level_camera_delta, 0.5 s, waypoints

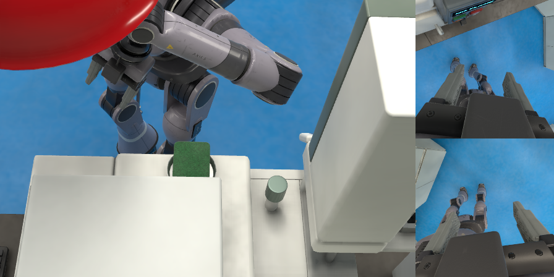R -549 935 1041, 0 100 0, -71 0 71, 94. L -149 940 665, -36 93 -1, -82 -32 48, 68. Camera 2243, 4 86 51, 100 -4 0

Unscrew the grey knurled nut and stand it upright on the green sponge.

R500500500500500500500 L595499463506466534483
